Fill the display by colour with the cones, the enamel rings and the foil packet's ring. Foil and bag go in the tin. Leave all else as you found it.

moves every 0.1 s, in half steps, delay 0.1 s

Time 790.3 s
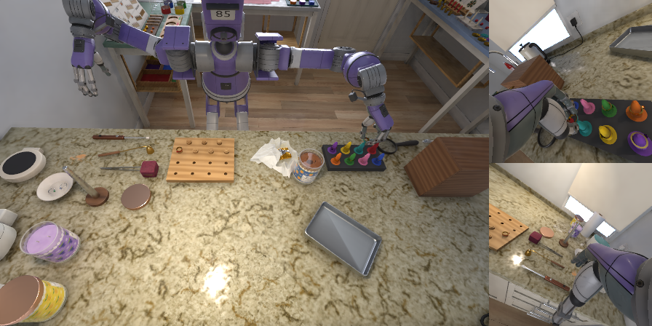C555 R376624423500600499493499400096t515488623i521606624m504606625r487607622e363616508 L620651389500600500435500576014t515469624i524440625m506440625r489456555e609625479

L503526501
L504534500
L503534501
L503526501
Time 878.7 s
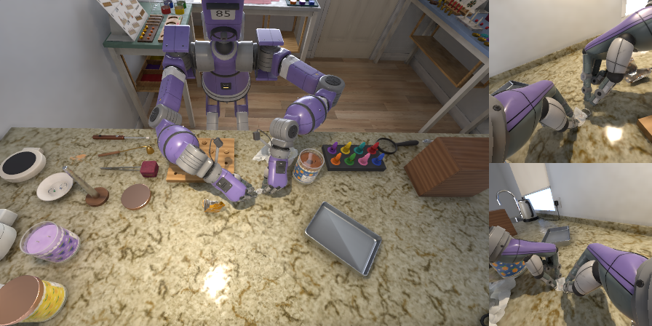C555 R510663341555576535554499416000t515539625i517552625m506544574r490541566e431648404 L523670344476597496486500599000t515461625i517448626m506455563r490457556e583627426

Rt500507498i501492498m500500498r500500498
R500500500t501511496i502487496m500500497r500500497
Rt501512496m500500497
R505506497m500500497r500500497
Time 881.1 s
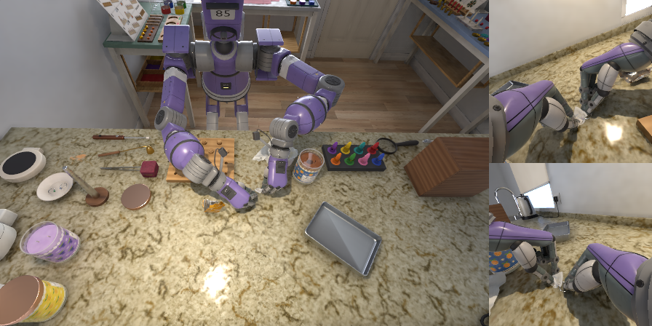C555 R513672340556576535554499416000t516541625i517551626m506543569r490541562e435651405 L523670344476597496486500599000t515461625i517448626m506455563r490457556e583627426

Rt500513496i502486495m500500497r500501497
Rt500514495i502488496m500500497
Rt500510497i501491497m500500497r500501497
Rt499505498i500497499m500501500r500501500 L503500501
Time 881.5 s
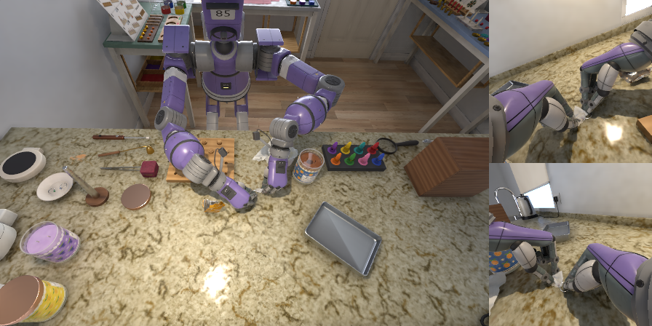C555 R513672340556575535554499416000t516541625i517551625m506543566r490542558e435651405 L523670344476597496486500599000t515461625i517448626m506455563r490457556e583627426

Rt500507497i501495498m500500503r500500503 L505500502
Rt499508497i501494498m500500504r500499504 L510500502
Ri501493498 L512500501
Rt499503499i500499500m500500503r500499503 L513498502
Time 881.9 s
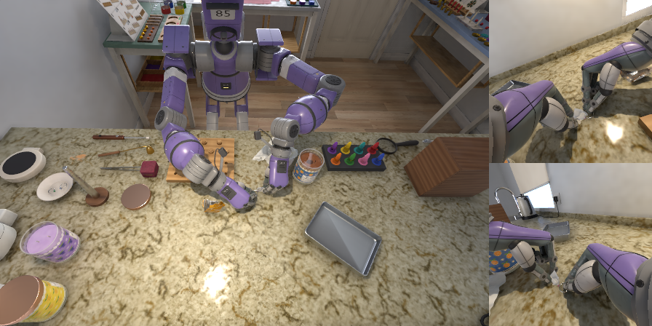C555 R513672340556575535554499416000t516540625i517551625m506544568r490541561e435651405 L524670344476597496486500599000t515461625i517448626m506455563r490457556e583627427

R500508500t499506498i500496499m500500503 L513498502
Rt500513496i502488496m500501500r500500499 L513498502
Rt500514495m500500497r500500497 L512498501
L509498500
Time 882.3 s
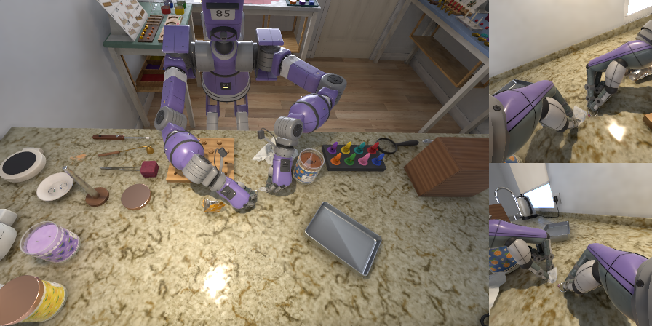C555 R513672340556575535554499416000t517541625i517551626m506544570r490541562e435651405 L527670345476597496486500599000t515461625i517448626m506455563r490457556e585628428

Rt500512496i502489496m500500497r500501497 L509500500
Rt499512496m500500497 L509500500
Rm500500497r500501498 L509500500
Rm500501498r500501498 L509500500
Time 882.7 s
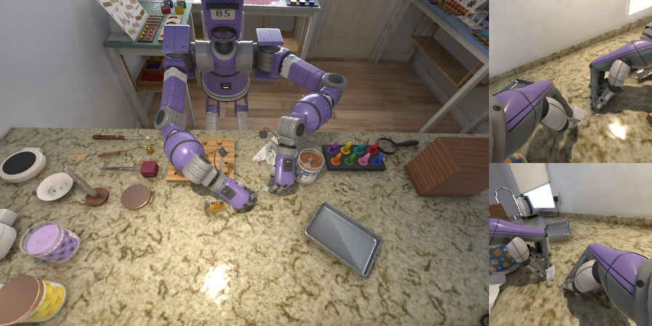C555 R513672340556575535554499416000t517541625i517551626m506544566r490542558e435651405 L528670345476597496486500599000t515461625i517448626m506455563r490457556e586628429

hold
hold
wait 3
L501500497
hold
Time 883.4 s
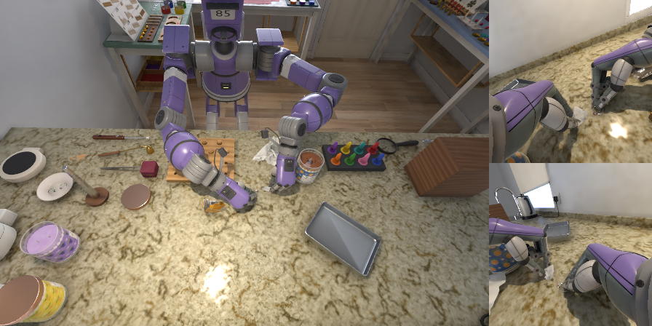C555 R513672340556575535554499416000t517541625i517551626m506545565r490543557e435651405 L529669345476597496486500599000t515461625i517448626m506455563r490457556e587628430

hold
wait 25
R503502501 L502480499
R501496502 L509458495499500498500
R502486499i502490496 L527442479497500495500e497472499
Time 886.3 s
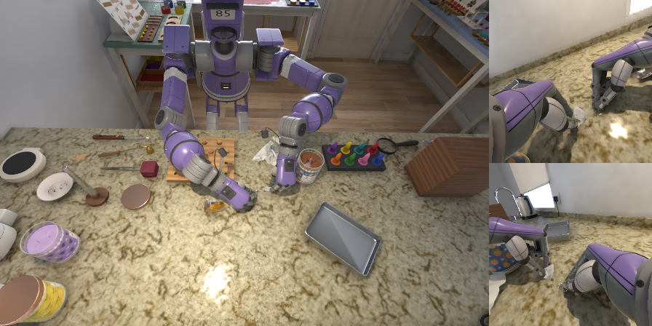C555 R513672340556576535554499416000t516541625i517551626m506545565r490543557e435651405 L529668345476597496486500599000t515461625i517448626m506455563r490457556e586627429

R501476497 L549442460495498491500e494470497
R496464497i502489496 L580450442492496486500e489476492
R489452497t501513495i501487495m500500499 L604470431491494482500e491488491
R478422493499502503500 L614486428488494482500e489496488
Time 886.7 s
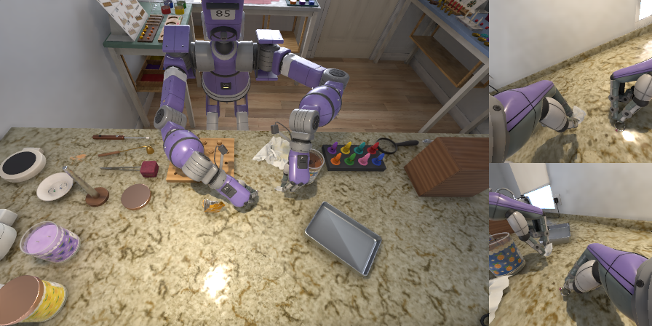C555 R513667340555576535554499416000t515542625i518552626m506545565r490543557e435649405 L540656337483598493484505599000t515461625i517448626m506455563r490457556e585622429

R467402497498506505500t501512496 L614498428488494482500e483504482
R451380510493508508500m500500499 L609496428488496482500e474500477
R434394526494510510500r500501499 L604510431491496482500e462506468
R422404541494512510500i502488496 L588516440491496487500
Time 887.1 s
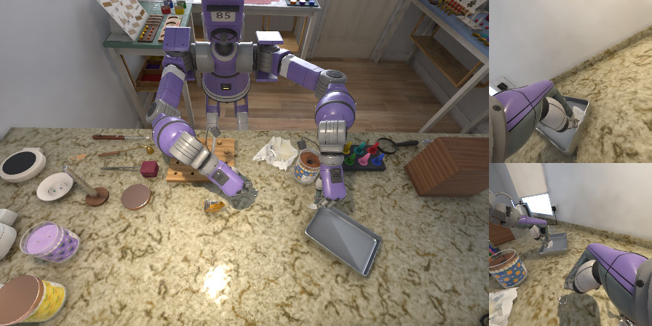C555 R506648340554578531551499414000t515542625i516552626m506545564r490543557e429640402 L564655322495599485482514597000t515461625i517448626m506455563r490457556e581621425

R412418556495512512500t501512496 L569524452493496490500
R406432566494512514500t501511496i502489496 L540538472495498491500
R400440572495514516500t501510497i502490497m500500501r500499501 L516552487
R398452577495514516500 L503548496
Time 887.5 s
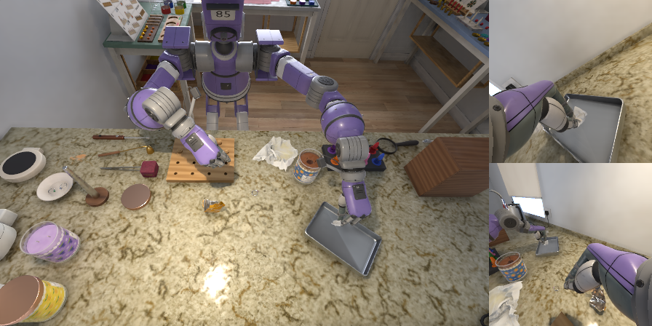C555 R488630350549584521542499409000t515542625i517551626m506545563r490544556e411634405 L579659312503598481481519596000t515461625i517448626m506455563r490457556e573624419

R395460583495514516500m500500502e409474542 L499536498
R394472582496514518500t500506498i500495498m500499502r500499502 L498518501
R393482575496514518500t500502499i499500500m500499505r500499505
R393488571497514520500m500499506r500498506
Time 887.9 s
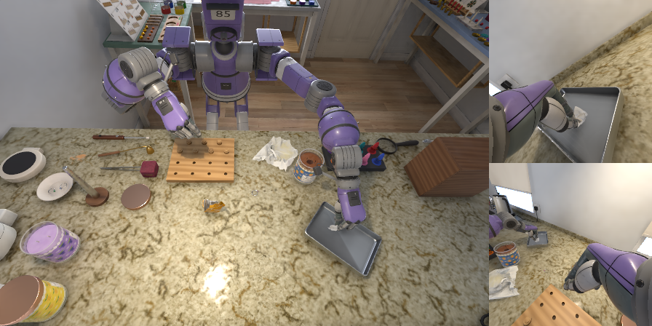C555 R466621367541590512531498405000t515541625i517551625m506545565r490542557e392630414 L579667311504598481482520596000t515461625i517448626m506455563r490457556e573628419

R392492569499516519500m500500506r500499506
R390496570499516519500t501514496i502489496m500500502r500500501
R386502575499516519500t501514496i502488496m500500497r500501497
R386502575499514519500m500500497r500500497 L500500500
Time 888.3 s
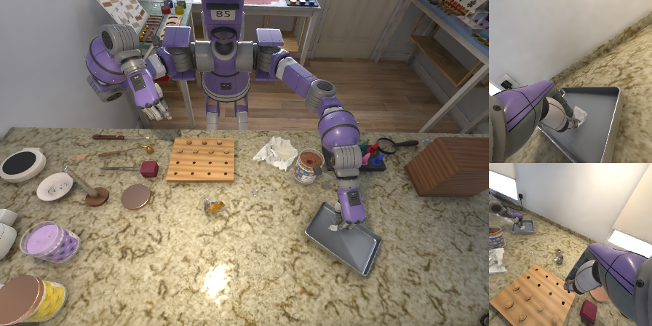C555 R442620381530595504519498402000t515541625i516552626m506544571r490541564e376628428 L579667311504598481481520596000t515461625i517448626m506455563r490457556e573628419

R387500574500514518500t501510497i501490497m500500497r500500497
R389496573500514518500t501509497i501492497m500500498r500501498e443484610
R388496571500514518500t501507498i501494498m500500499r500501499
R390500570502514517500t501502499i500499500m500500502r500500502
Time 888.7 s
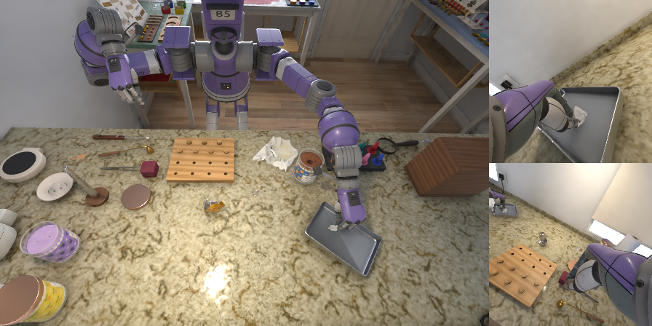C555 R417620397517598500508499400000t514541625i517551625m506544567r490541559e363626449 L579667311504598481481520596000t515461625i517448626m506455563r490457556e573628419

R389504568502514517500m500500504r500499504
R395506567501512515500m500500505r500499505
R403508565502510512500t502513496i502490496m500500501r500499501e503476650
R415512557500508509500i502488496m500500497r500500497e514488624
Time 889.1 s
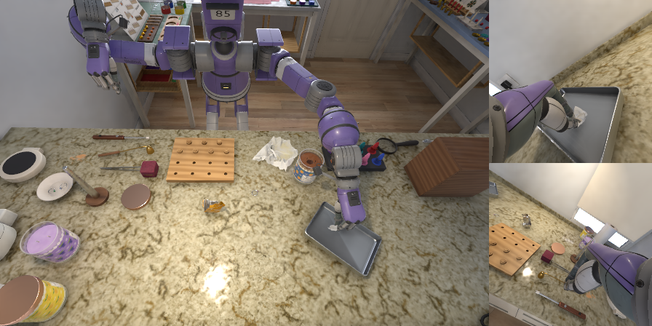C555 R394620411506600499498499400000t514540625i516552626m506544571r490541563e357621480 L579667311504598481481520596000t515461625i517448626m506455563r490457556e573628419

R429514545499506507500t501513496m500500497r500500497e516502589
R451514531501504506500t502513495i502488495m500500497r500500497e513502559
R472510520t502510497i502491497m500500497r500501497
R489506508501502502500t502510497r500501498
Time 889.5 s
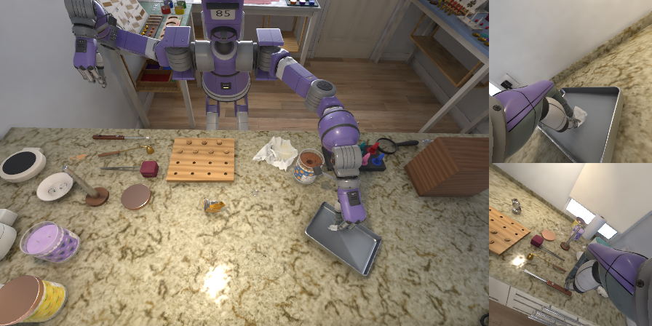C555 R379623421501600499494499400000t514542625i517551626m506544568r490541560e360620501 L579667311504598481481520596000t515461625i517448626m506455563r490457556e573628419

Rt502512496i502488496m500501498
Rt501510497i501490497r500501499
Rt501509497r500501500
Ri500492497m500500501r500500501
hold
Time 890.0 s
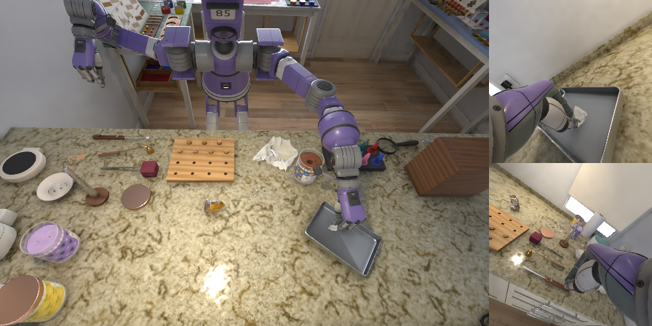C555 R377624422500600500493500400000t514542625i517552626m506545566r490542559e360620503 L579667311504598481481520596000t515461625i517448626m506455563r490457556e573628419

Rt502510497i501491497
Rt502511496i502489496 L500506500
Rm500500499r500500499 L497512499
Rt502509497i502491497 L497512499
Rt502511496i502489496
